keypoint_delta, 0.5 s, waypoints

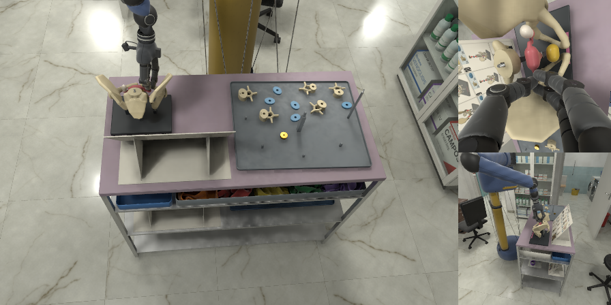R -232 1103 931, -5 96 -29, 17 29 94, 0, tips 0 -5 176, 15 6 177, -15 7 177. Base. Camera 2159, 5 86 51, 100 -6 0

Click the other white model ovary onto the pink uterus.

R499493500t500501499i500499500m500499500 B500500500
